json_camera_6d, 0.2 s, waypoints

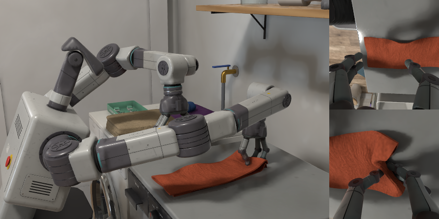R 290 178 1405, -12 97 19, 87 1 49, 12, tips 0 -7 144, 12 13 147, -12 33 144. L 37 99 1312, 7 99 14, 92 -12 37, 94, tips 0 56 146, 12 -55 147, -12 -55 147. Camera 578, -2 -96 -27
{"right": {"position": [0.290, 0.178, 1.405], "rotation": [-0.478, -0.224, 0.849, 0.870, 0.012, 0.493], "gripper": 0.012, "thumb": [0.000, -0.007, 0.144], "index": [0.012, 0.013, 0.147], "middle": [-0.012, 0.033, 0.144]}, "left": {"position": [0.037, 0.099, 1.312], "rotation": [-0.387, -0.103, 0.916, 0.920, -0.118, 0.375], "gripper": 0.094, "thumb": [0.000, 0.056, 0.146], "index": [0.012, -0.055, 0.147], "middle": [-0.012, -0.055, 0.147]}}

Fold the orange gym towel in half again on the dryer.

{"right": {"position": [0.288, 0.182, 1.405], "rotation": [-0.478, -0.226, 0.849, 0.867, 0.034, 0.498], "gripper": 0.000, "thumb": [0.000, 0.021, 0.127], "index": [0.012, -0.017, 0.133], "middle": [-0.012, 0.020, 0.143]}, "left": {"position": [0.038, 0.099, 1.312], "rotation": [-0.387, -0.103, 0.917, 0.920, -0.119, 0.374], "gripper": 0.095, "thumb": [0.000, 0.056, 0.145], "index": [0.012, -0.055, 0.147], "middle": [-0.012, -0.055, 0.146]}}
